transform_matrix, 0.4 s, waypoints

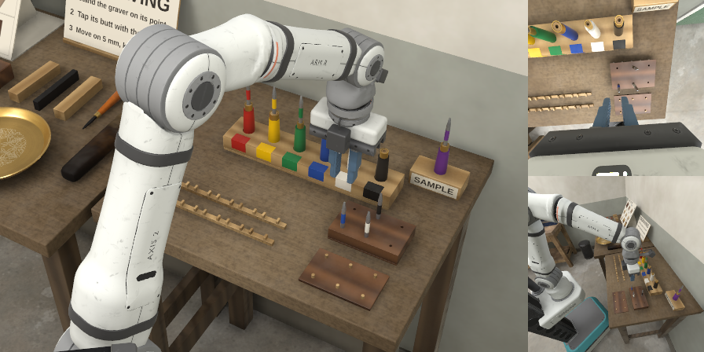R 385 -375 151, 1 1 -100, -59 -81 -1, 19. Base. Camera -566 -135 1039, 73 -8 -68, -12 -99 -1
matrix: 0.805 -0.593 0.005 0.385 -0.593 -0.805 0.005 -0.375 0.001 -0.007 -1.000 0.151; gripper: 0.019
base: 0.000 0.000 0.000

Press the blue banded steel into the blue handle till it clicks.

matrix: 0.805 -0.593 0.001 0.381 -0.593 -0.805 0.002 -0.379 0.000 -0.002 -1.000 0.107
